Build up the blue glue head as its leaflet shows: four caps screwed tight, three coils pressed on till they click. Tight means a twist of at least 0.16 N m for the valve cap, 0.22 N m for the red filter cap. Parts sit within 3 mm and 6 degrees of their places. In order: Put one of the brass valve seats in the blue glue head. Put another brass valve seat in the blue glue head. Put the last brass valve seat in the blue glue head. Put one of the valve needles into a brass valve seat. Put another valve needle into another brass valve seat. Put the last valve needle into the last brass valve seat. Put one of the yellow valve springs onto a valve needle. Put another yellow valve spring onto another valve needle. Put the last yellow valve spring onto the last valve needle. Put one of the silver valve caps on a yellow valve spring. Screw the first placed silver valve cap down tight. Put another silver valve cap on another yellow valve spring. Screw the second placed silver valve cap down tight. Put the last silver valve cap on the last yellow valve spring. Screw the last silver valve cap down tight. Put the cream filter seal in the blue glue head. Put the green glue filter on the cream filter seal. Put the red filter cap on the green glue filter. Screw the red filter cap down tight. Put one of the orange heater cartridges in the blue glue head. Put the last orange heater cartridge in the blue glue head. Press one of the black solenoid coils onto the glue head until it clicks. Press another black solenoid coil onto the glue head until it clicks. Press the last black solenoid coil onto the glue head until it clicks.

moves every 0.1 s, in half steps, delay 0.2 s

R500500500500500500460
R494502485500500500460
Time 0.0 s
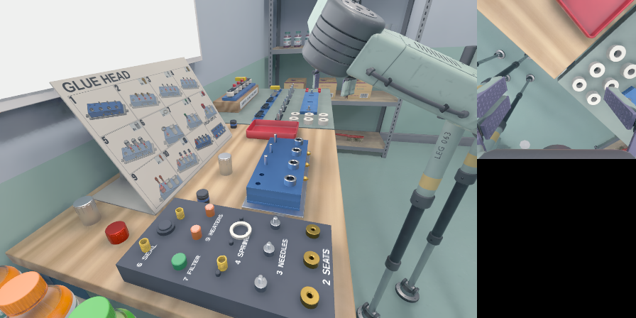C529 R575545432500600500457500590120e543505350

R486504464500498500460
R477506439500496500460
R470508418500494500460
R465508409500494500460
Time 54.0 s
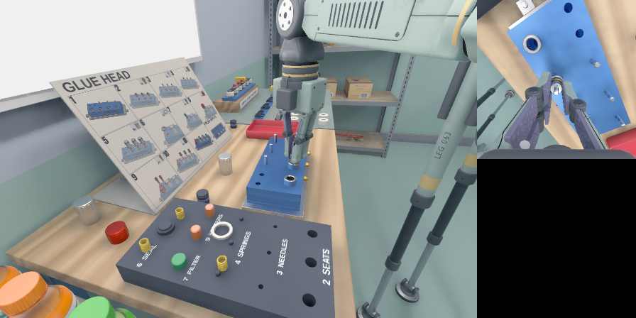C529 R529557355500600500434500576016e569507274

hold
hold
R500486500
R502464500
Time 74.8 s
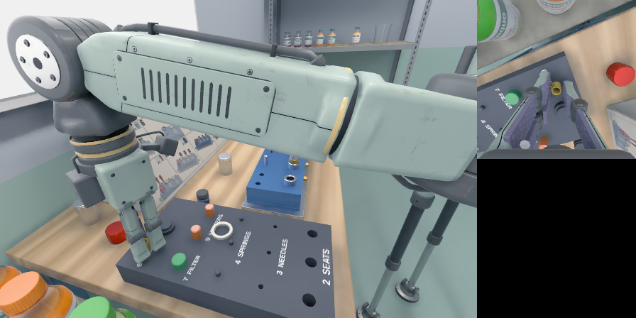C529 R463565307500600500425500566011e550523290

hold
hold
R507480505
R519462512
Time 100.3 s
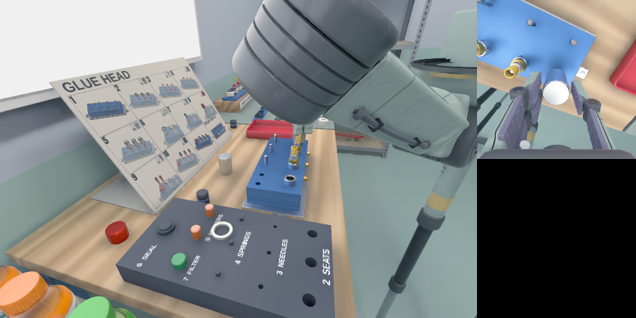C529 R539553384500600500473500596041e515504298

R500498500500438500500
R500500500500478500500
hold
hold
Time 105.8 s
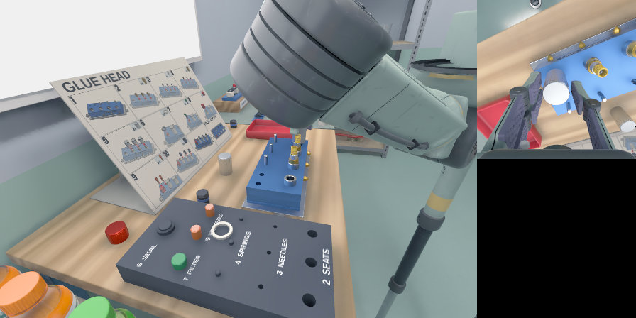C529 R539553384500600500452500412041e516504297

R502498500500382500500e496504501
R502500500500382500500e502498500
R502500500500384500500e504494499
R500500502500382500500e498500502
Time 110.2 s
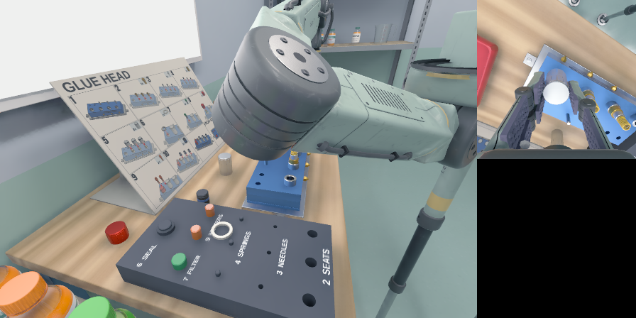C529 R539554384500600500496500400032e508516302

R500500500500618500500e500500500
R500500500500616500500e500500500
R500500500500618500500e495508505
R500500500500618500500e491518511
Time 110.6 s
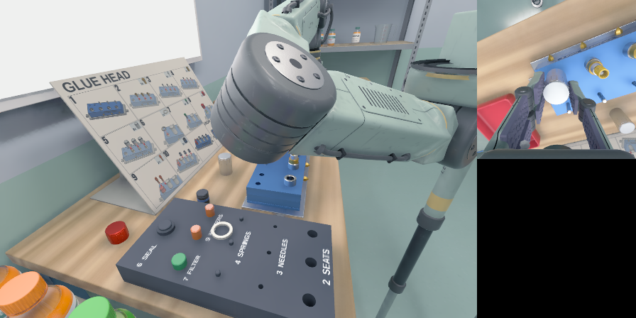C529 R539554384500600500420500440032e508516302

R500500502500614500500e479540524
R500500502500580500500
R500500500500530500500
hold
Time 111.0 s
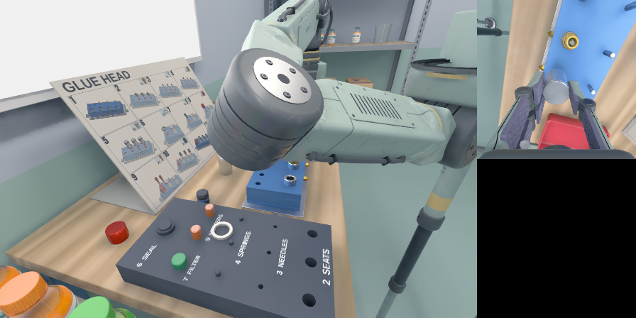C529 R539554384500600500402500521032e504523306

hold
R500500500500500500515
R500500500500500500509
hold
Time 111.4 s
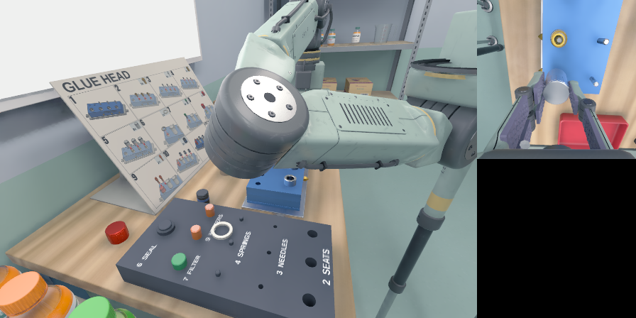C529 R539554384500600500404500527032e504523306

hold
R500500500500482500500
R500498500500440500500e521456476
R500498500500406500500
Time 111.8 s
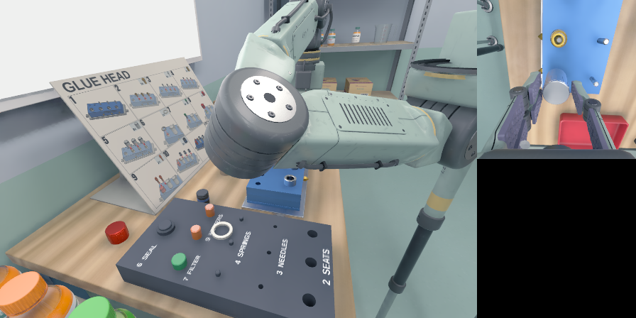C529 R539554384500600500403500526041e505523306

R500500500500392500500e541428465
R500500500500394500500
R500500498500394500500
R500500500502392500500e516482488
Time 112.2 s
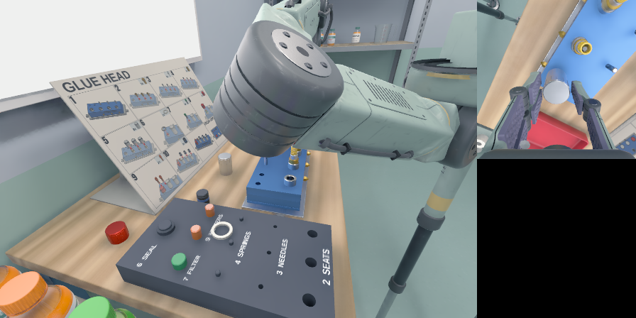C529 R539554384500600500409500458041e512508299

R500500500502394500500e502500496
R500500500500392500500e498502500
R500498498500390500500e500500500
R502500500500408500482e500500500
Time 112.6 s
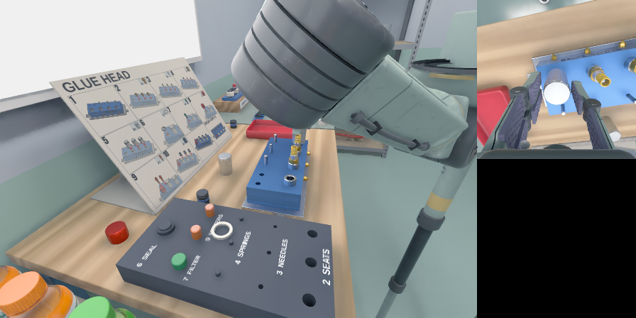C529 R539554384500600500469500405041e515505298

R500500500500452500500
R500500500
hold
hold
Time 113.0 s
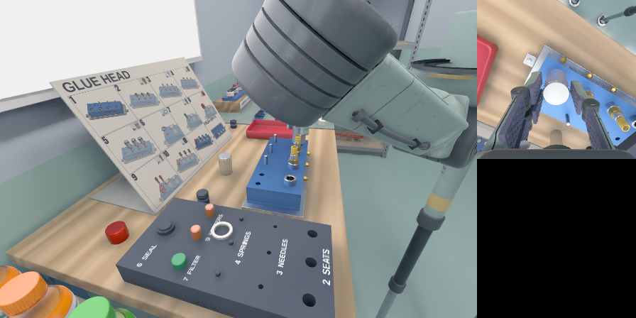C529 R539554384500600500521500402033e515505297

hold
R500500500500514500500
R500500500500552500500
R500500500500582500500e463558524
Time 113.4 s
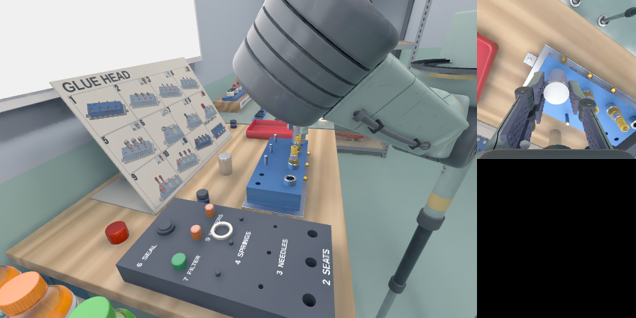C529 R539554384500600500520500402032e515505298

R500502500500592500500e475540519
R500502500500594500500e489520511
R500500502500596500500e496506503
R500500502498596500500e497500506
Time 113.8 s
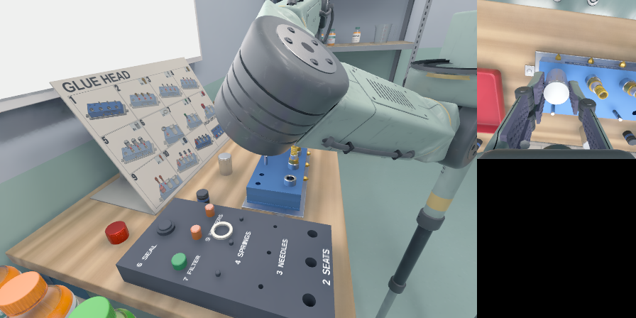C529 R539554384500600500461500408032e509514301

R500500502500592500500e498504504
R498500502500586500500e502498500
R498500502500566500500e498502504
R498500502500542500500
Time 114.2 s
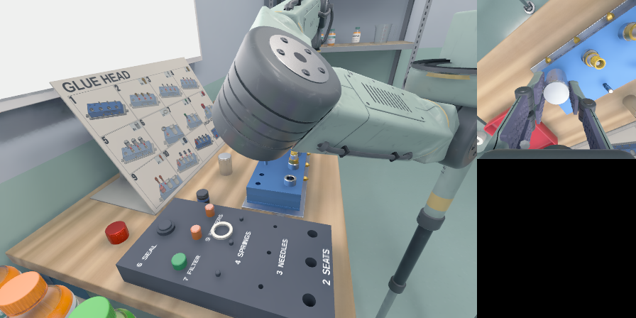C529 R539554384500600500410500456032e509515301

hold
R500500502500506502500
hold
hold
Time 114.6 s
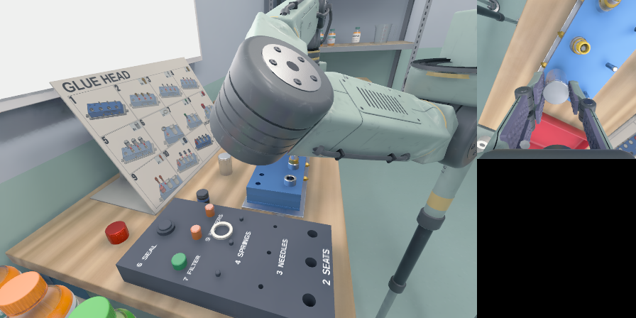C529 R539554384500600500402500480032e508516303

R500500502500500500515
R500500502500500500509
hold
hold
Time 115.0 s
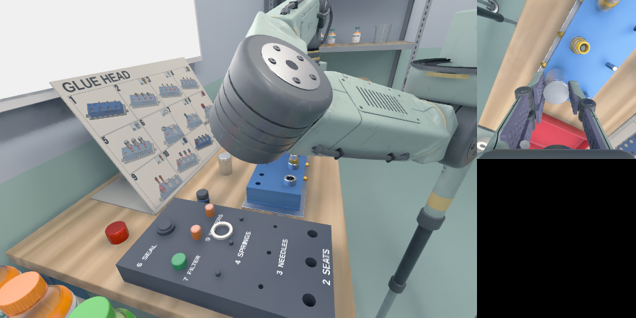C529 R539554384500600500402500481035e507516303

R500492498
R500470498e506484499
R496448498e508476501
R483434490e511478493
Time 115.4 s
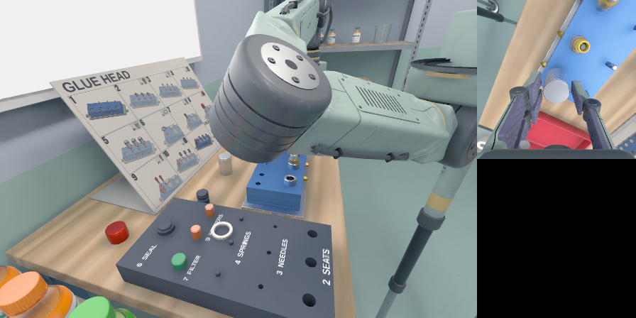C529 R539552384500600500402500481041e508515303

R464444481e510492483
R445474471500500500500e519500462
R441500471e526500451
R453508476e519506462
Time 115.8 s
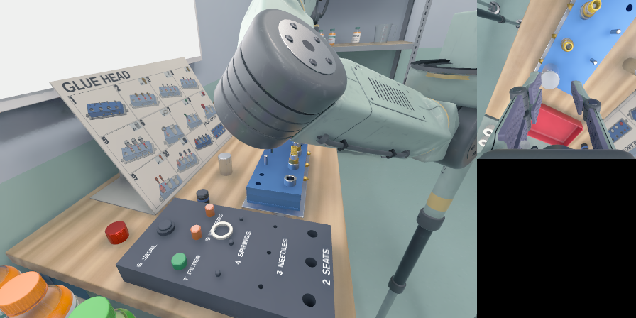C529 R534540381500600500402500481041e511512298

R470506484
R485504492
R494502497
hold
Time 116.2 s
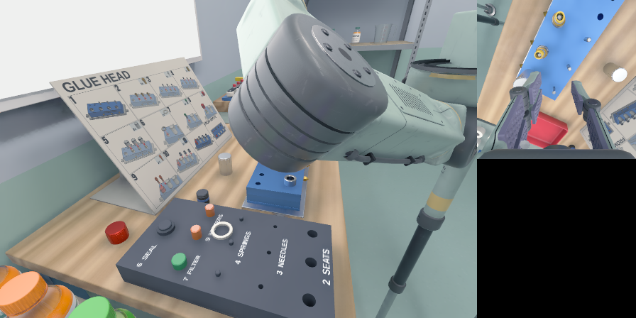C529 R525541376500600500402500481041e513514293

hold
hold
B500497500
B500490501
B500482501
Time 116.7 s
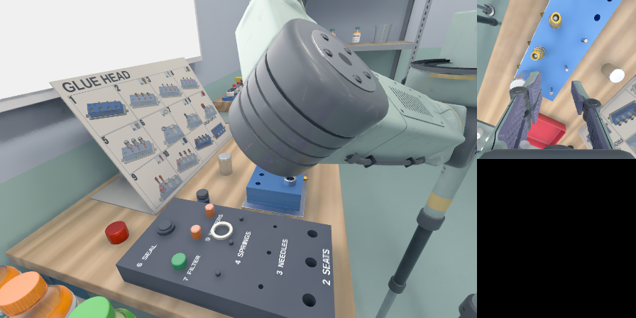C529 R524541376500600500402500481041e514514293

B500475501
B501469501
B501465502
B501463502
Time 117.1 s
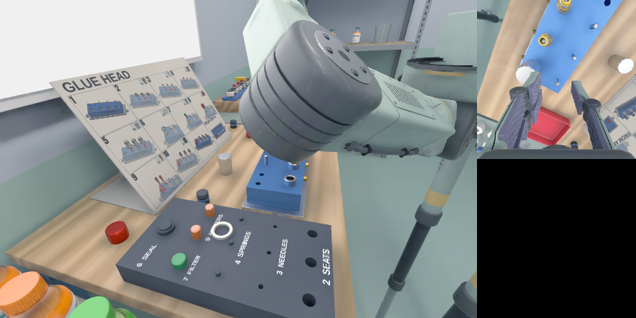C529 R528541386500600500402500480041e517514303

B500464502
B500465502
B500469502
B501474501
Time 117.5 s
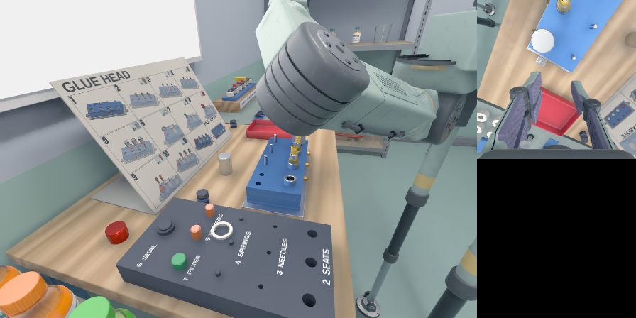C529 R533541400500600500402500480041e522514317

B501481501
B500489501
hold
hold
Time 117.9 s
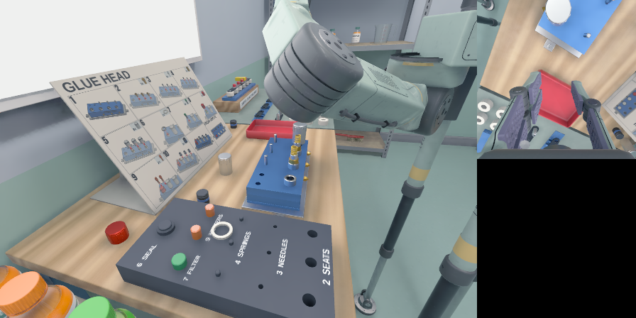C529 R535542409500600500402500479041e525514325

hold
hold
hold
hold
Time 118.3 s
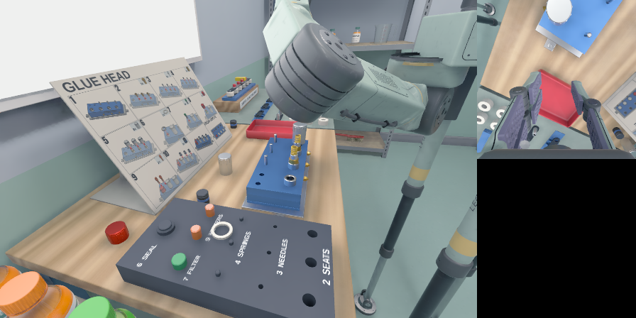C529 R535541408500600500402500479041e525514325

R483506488500474500506
R467514474500444500500e531490462
R458516465500424500500e544480451
R453514460500412500500e548478452
R447514459500406500500e548478458
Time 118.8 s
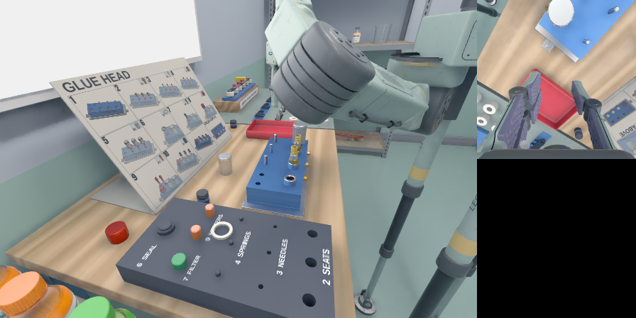C529 R530543405500600500412500453047e531512318

R444516463500408500500e545476465
R448518461500408502500e544474471
R451520460500406502500e543474475
R449518459500404502500e539474481
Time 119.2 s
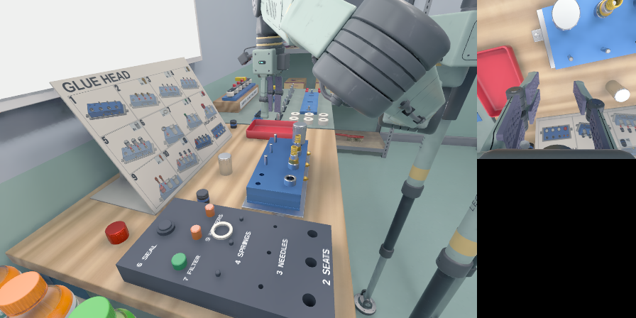C529 R519547396501600500463500407047e541507310

R449516459500406502500e518500484
R450516462500406500500
R450520464500406500500
R450518464500410502500e505510493
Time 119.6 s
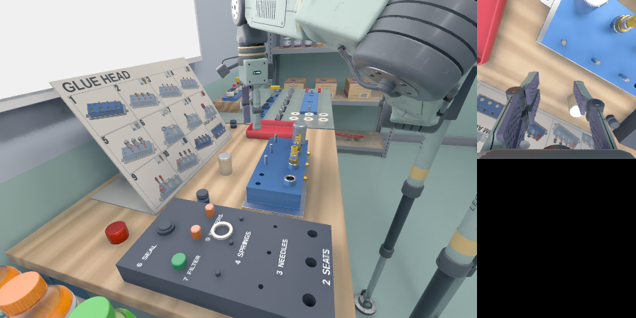C529 R507551387500600500535500406047e546505306

R448518461500408502500
R449522459500406500500e501514492
R456524464500412500500e497516494
R469526474500434502500e499512494
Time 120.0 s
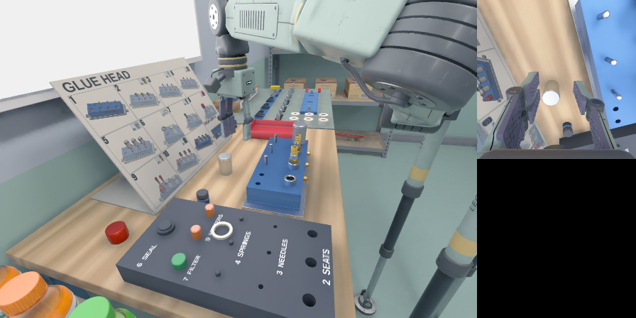C529 R496555379500600500587500451047e547507305

R480524481498460502500
R493514491498482500500
R498506500
hold
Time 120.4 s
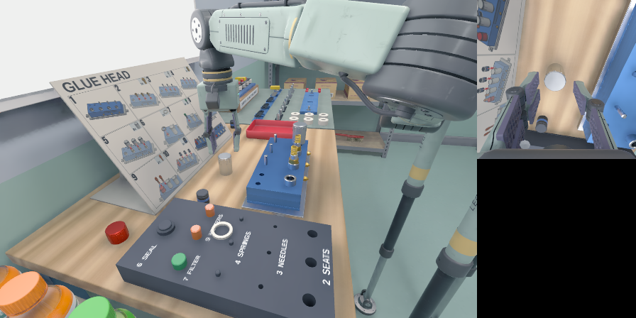C529 R490561373501600500600499493047e547509304

hold
hold
R502516502
R501530504
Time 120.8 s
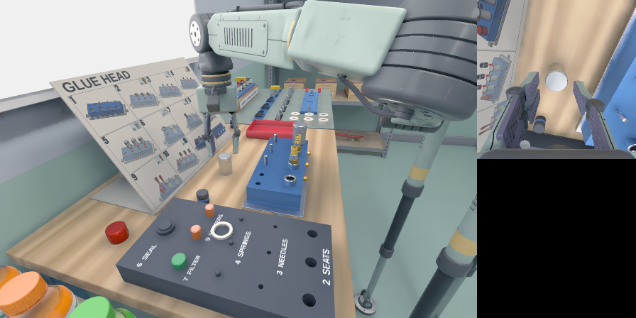C529 R490561373500600500600499493047e547509304

R500532504
R500524500
R500514500
R500506500
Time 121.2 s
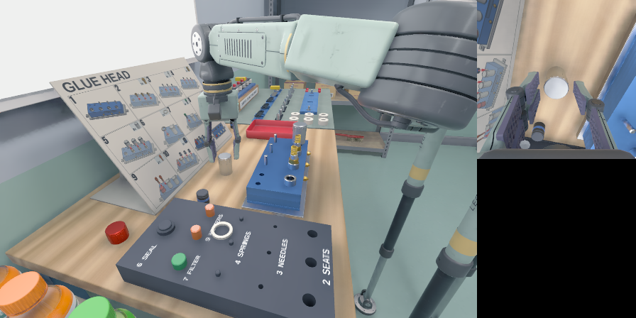C529 R490567374500600500600499493047e546512303

hold
R500502500500500500476
hold
R500500500
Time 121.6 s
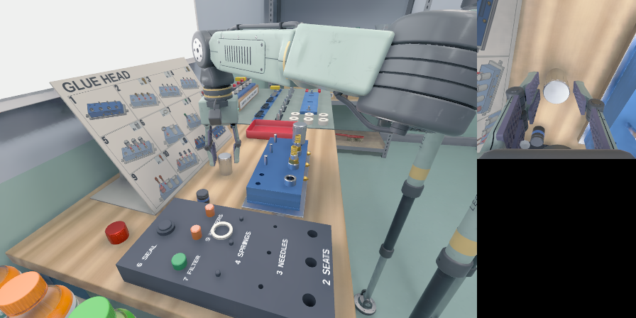C529 R490568374500600500600500493047e545513303

hold
hold
hold
hold
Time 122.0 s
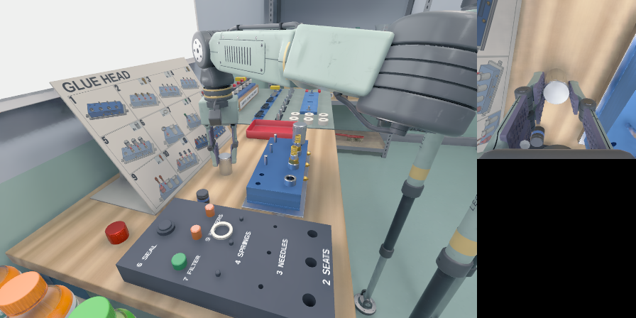C529 R490568374501600500600499493032e545513303

hold
R502480500500478500500e512476501
R506460499500452500500e510480501
R511450495500428502500e513488496
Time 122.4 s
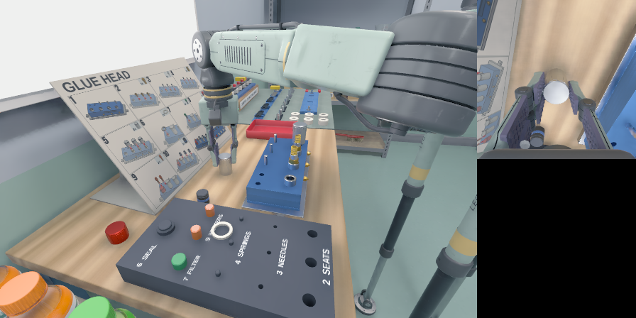C529 R490568374501600500600499495032e546511304

R515452492500410500500e519478496
R524454489500406498500e521482493
R528458485500404500500e528482489
R532464482500402500500e530488488
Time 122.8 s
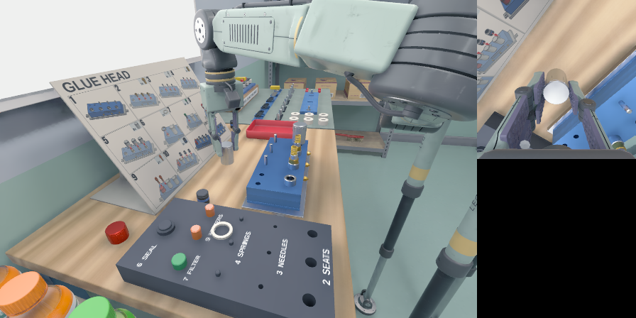C529 R493557373500600500586500551032e550507303

R536466482500402498500e528498483
R538470483500404498500e532494484
R541474481500402500500e534496482
R543476479500404500500e531508480
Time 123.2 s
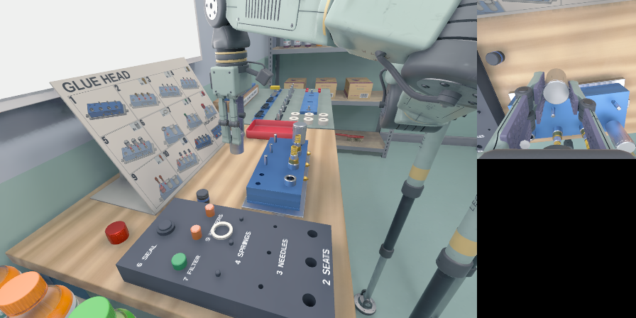C529 R500549369500600500529500596032e557505299

R543476479500404498500e536498482
R543478479500402498500e536498484
R543476479500402498500e538498485
R539476477500404498500e542492487
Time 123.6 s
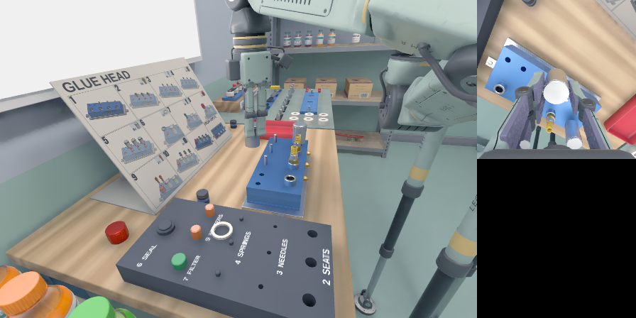C529 R510544364500600500456500590032e565505295

R539476477500402500500e542494487
R543478479500404500500e540500487
R543480479500406498500e536504488
R543482477500402498500e546498490
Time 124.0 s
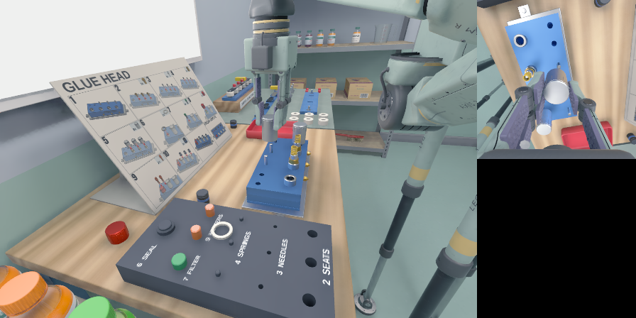C529 R519538359499600500407499537032e575504292

R541490477500408498500e552496490
R530520484500440500500e547500492
R517552492500474500500e533510490
R504556499e523504495
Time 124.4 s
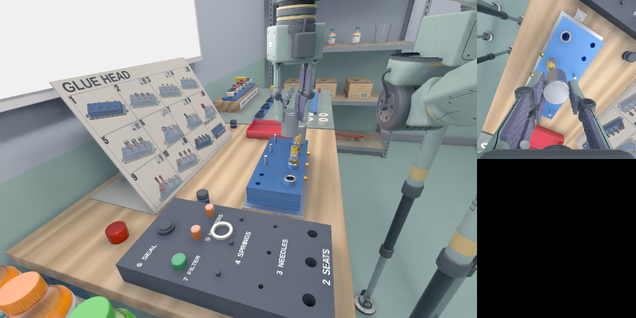C529 R528536355500600500405500470032e585504290

R500542500e512500499
R500520502
R500508502
hold
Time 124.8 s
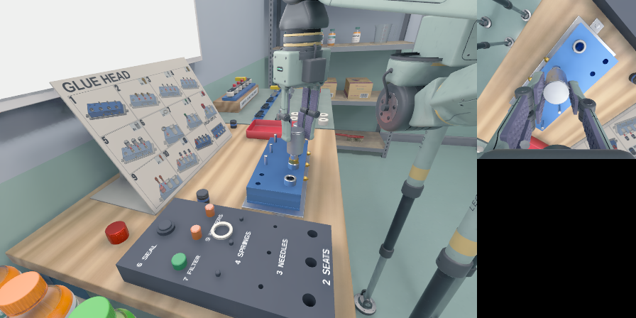C529 R529546354500600500407500464032e588505289

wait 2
R500500500
R500504500
R500508502
R500510502
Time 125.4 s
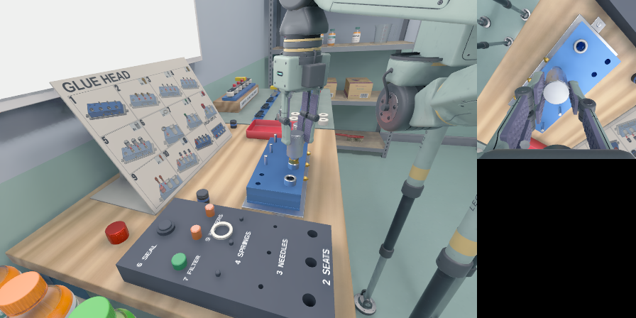C529 R529547354500600500406500465032e588506289

R500510500
R500510500
R500510500
R500510500
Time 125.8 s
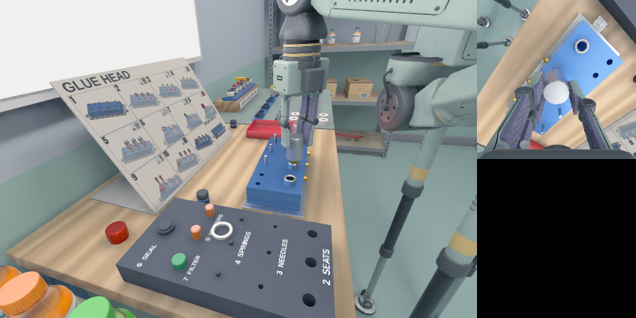C529 R529549355500600500406500465032e588506288

R500510500
R500510500
R500508502
R500502502
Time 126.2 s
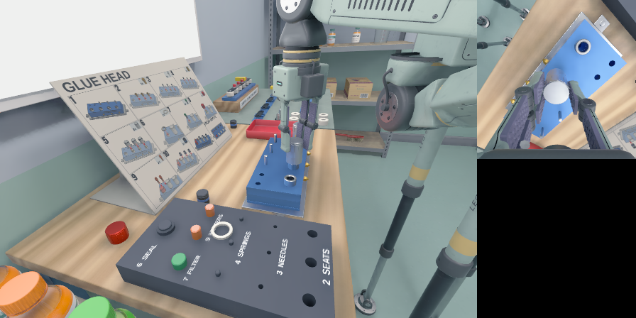C529 R529552355500600500406500465032e588507288

hold
hold
R500502502500550500500e483524494
R500502502500600500500e479530491
R500502502500616500500e475536491
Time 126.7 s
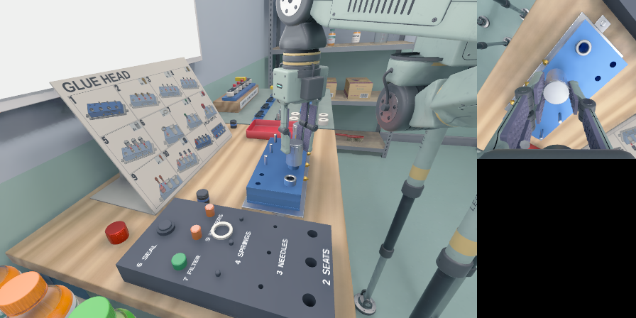C529 R529552354500600500405500469032e587509287

R500502502500616500500e481528494
R500502502500618500500e492510499
R500502502500618500500e502498500
R500502502500620500500e504494502
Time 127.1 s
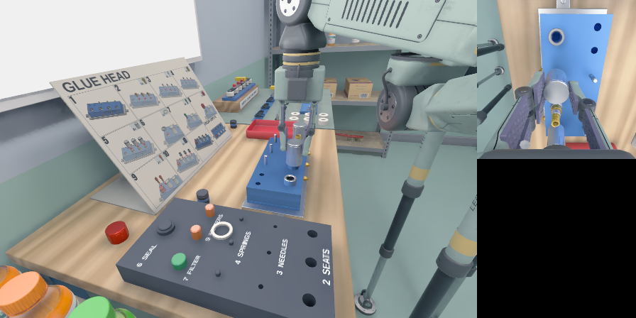C529 R529552355500600500415500552032e583514286

R500504502500618500500e502496502
R500504502500620500500e500500500
R500504502500618500500e498502500
R500504502500620500500e498500502
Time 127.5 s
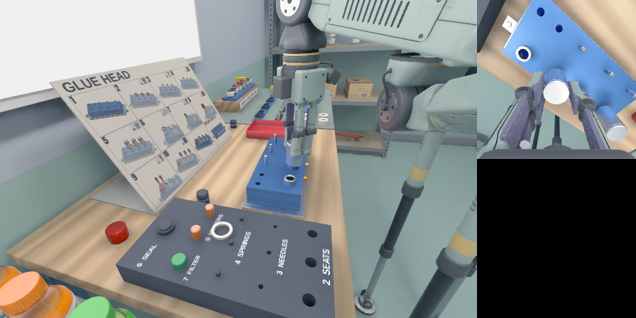C529 R529552355500600500487500599032e584514286

R500502502500616500500e498502500
R500502502500618500500e496504500
R500504502500618500500e498502500
R500502502500618500500e500500500
